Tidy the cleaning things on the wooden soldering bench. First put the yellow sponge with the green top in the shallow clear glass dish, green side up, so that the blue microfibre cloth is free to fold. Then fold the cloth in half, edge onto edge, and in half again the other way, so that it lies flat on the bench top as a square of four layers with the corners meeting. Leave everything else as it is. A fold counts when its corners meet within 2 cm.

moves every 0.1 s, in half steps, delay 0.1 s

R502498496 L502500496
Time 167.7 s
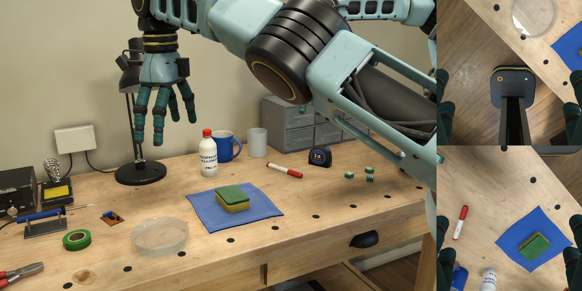C520 R557557486500600500463500407112t519434631i519566631m481566631r481434631e634507492 L475548419500600500537500593112t519566631i519434631m481434631r481566631e522510360

L500500485
L498500467
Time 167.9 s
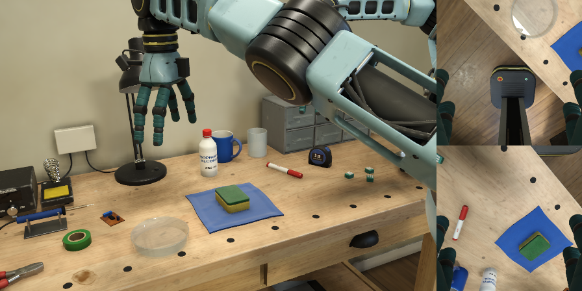C520 R557557486500600500463500407112t519434631i519566631m481566631r481434631e634507492 L475548419500600500537500593112t519566631i519434631m481434631r481566631e522510361

L492498436
L488498404
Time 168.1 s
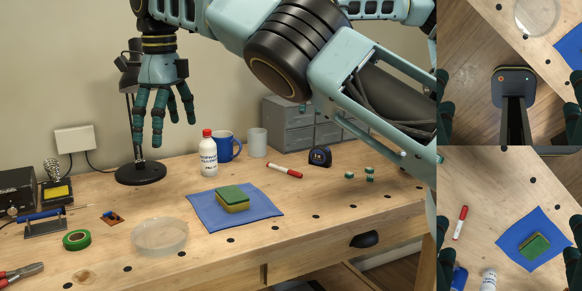C520 R557557486500600500463500407112t519434631i519566631m481566631r481434631e634507492 L474548416500600500537500593112t519566631i519434631m481434631r481566631e521509358

L483498374
R502498496 L479498351
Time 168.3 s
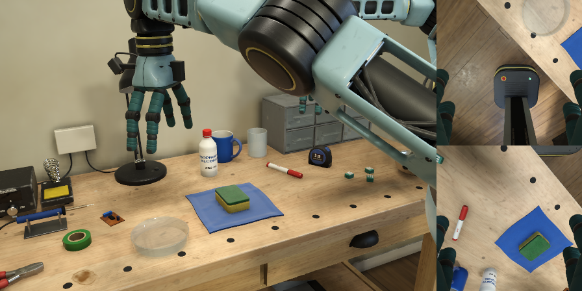C520 R557557486500600500463500407112t519434631i519566631m481566631r481434631e634507492 L473548408500600500537500593112t519566631i519434631m481434631r481566631e520505350

L480498349e485486364
L480498360e491498380
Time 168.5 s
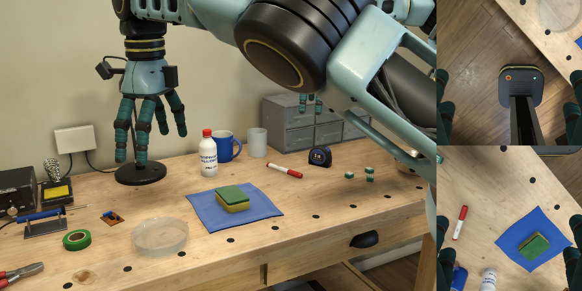C520 R557557486500600500463500407112t519434631i519566631m481566631r481434631e634507492 L471548396499600500537500593112t519566631i519434631m481434631r481566631e518501338

L484500387e497504408
L487500417e502504438
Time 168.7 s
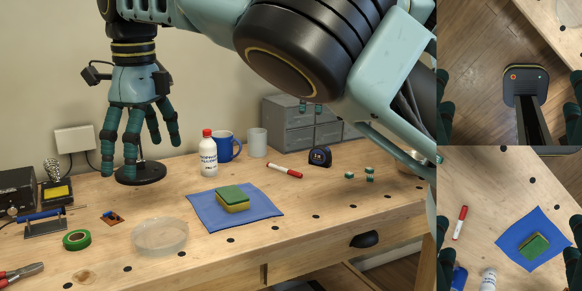C520 R557557486500600500463500407112t519434631i519566631m481566631r481434631e634507492 L469548384499600501537500593112t519566631i519434631m481434631r481566631e517501326

L493500448
hold
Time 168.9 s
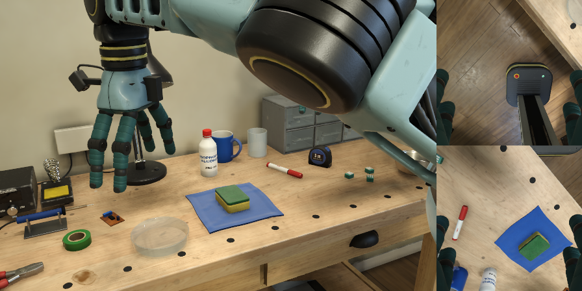C520 R557557486500600500463500407112t519434631i519566631m481566631r481434631e634507492 L468548377500600501537500593112t519566631i519434631m481434631r481566631e518501320

hold
L502498496
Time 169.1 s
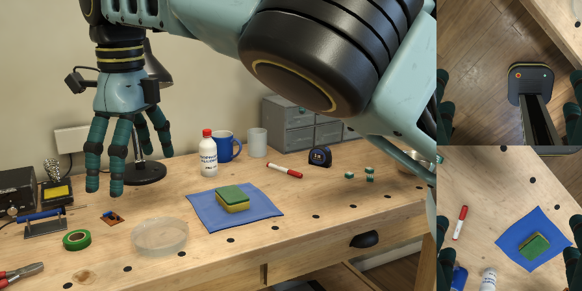C520 R557557486500600500463500407112t519434631i519566631m481566631r481434631e634507492 L468548376500600500537500593112t519566631i519434631m481434631r481566631e518501317

hold
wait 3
L503498497
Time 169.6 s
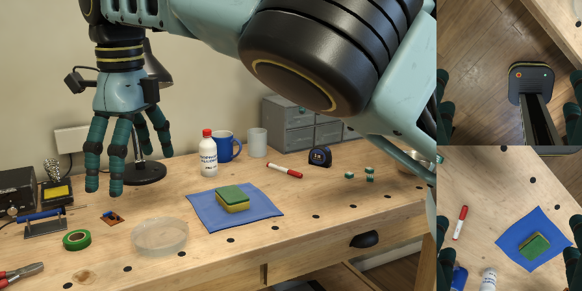C520 R557557486500600500463500407112t519434631i519566631m481566631r481434631e634507492 L468548375500600500537500593112t519566631i519434631m481434631r481566631e518501317

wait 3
R503500499
R504502506499498502500
R505506519496496505500e510516506
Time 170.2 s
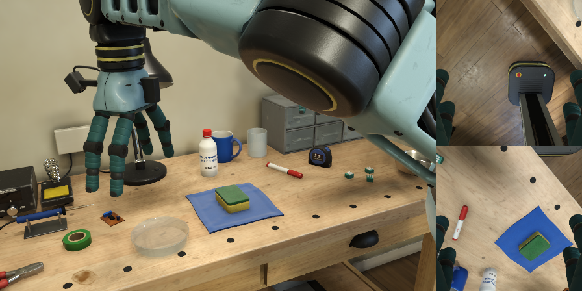C520 R557557486500600500463500407112t519434631i519566631m481566631r481434631e634507492 L468548375500600500537500593112t519566631i519434631m481434631r481566631e518501317

R508512533494492510500e520530510
R510520545490488513500e528546516
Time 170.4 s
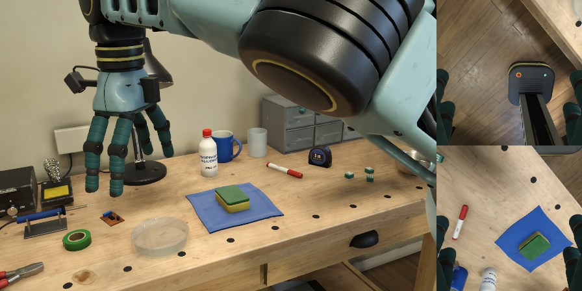C520 R557557487499600499464499407112t519434631i519566631m481566631r481434631e634508492 L468548375500600500537500593112t519566631i519434631m481434631r481566631e518501317

R508534553489482517500e531560519
R505548556487474521500e527578524
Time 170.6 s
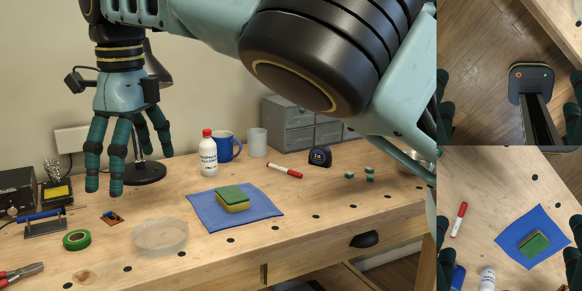C520 R558559491496600496466495406112t519434631i519566631m481566631r481434631e637512494 L468548375500600500537500593112t519566631i519434631m481434631r481566631e518501317

R498566553486466523500e519594527
R485582541486454524500e503602529
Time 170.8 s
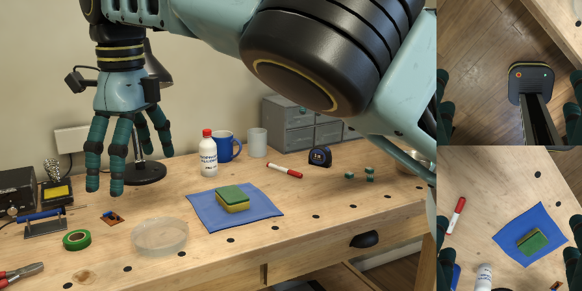C520 R558562496490599491473489404112t519434631i519566631m481566631r481434631e639518495 L468548375500600500537500593112t519566631i519434631m481434631r481566631e518501317

R466598525488444525500e483610532
R444608501492432525500e461614532
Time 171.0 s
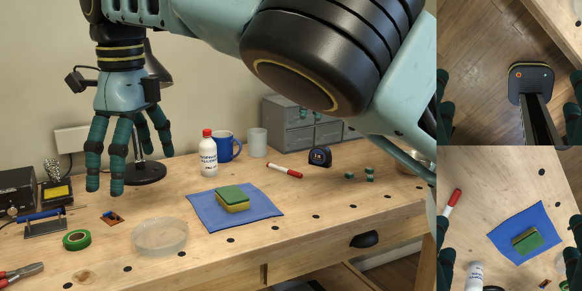C520 R557569500485598485486482403112t519434631i519566631m481566631r481434631e641526498 L468548375500600500537500593112t519566631i519434631m481434631r481566631e518501317

R422612474498420525500e433612531 Le498500504
R404610450505408524500e409600527
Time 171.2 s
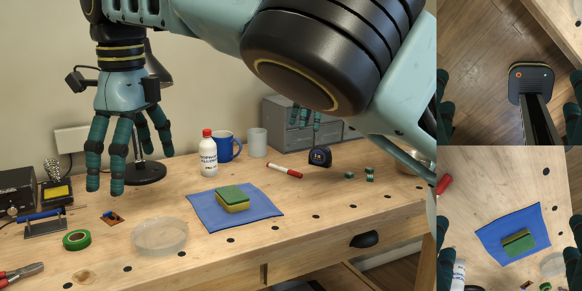C520 R553577501481596478505478403112t519434631i519566631m481566631r481434631e638536501 L468548376500600500537500593112t519566631i519434631m481434631r481566631e518501317

R389598428514396523500e388574521
R382584413524388521500e369548513
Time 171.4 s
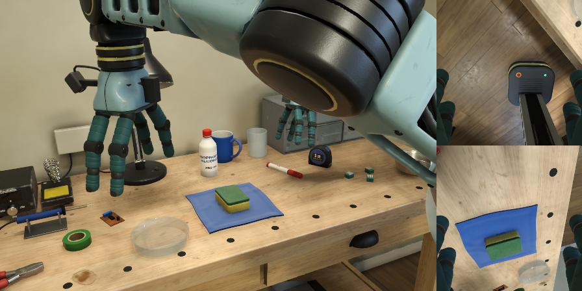C520 R546587498480594472531479407112t519434631i519566631m481566631r481434631e632545503 L468548376500600500537500593112t519566631i519434631m481434631r481566631e518501317

R384568409535384521500e362526504
R392554415543384517500e362498495
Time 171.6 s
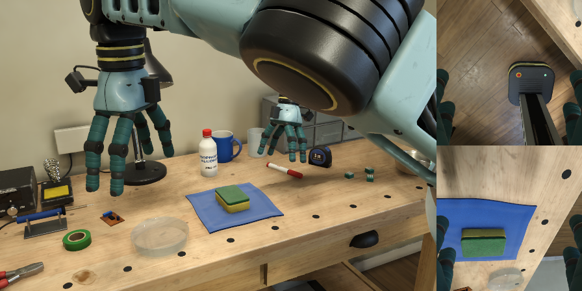C520 R536595491484594471560486421112t519434631i519566631m481566631r481434631e621550504 L468548376500600500537500593112t519566631i519434631m481434631r481566631e518501317

R403540430551386512500e367478487
R415524448555392508500e378456480
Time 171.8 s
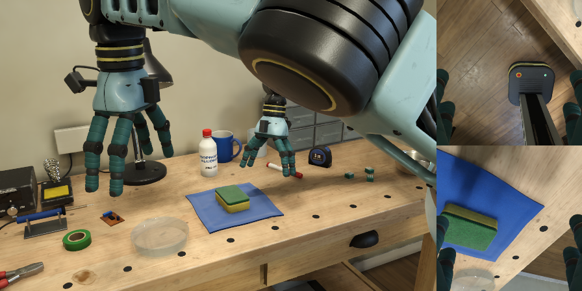C520 R526601484488596476584497445112t519434631i519566631m481566631r481434631e609551504 L468548375500600500537500593112t519566631i519434631m481434631r481566631e518501317

R426510470559400505500e391444475
R437498489558412502500e408436471 Le498502504
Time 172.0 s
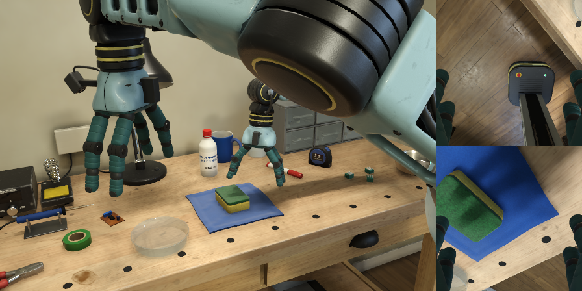C520 R519604479491599488597506476112t519434631i519566631m481566631r481434631e599548502 L468548375500600500537500593112t519566631i519434631m481434631r481566631e518501317

R448490505555426499500e426438470
R460484514549440496500e442446472
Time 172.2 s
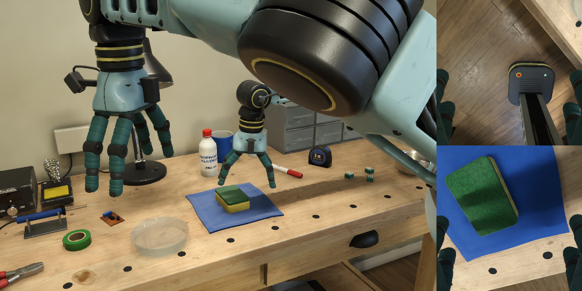C520 R513604478492600502600508504112t519434631i519566631m481566631r481434631e590543500 L468548375500600500537500593112t519566631i519434631m481434631r481566631e518501317

R469482518542454498500e458456476
R479484515531468498500e472462480
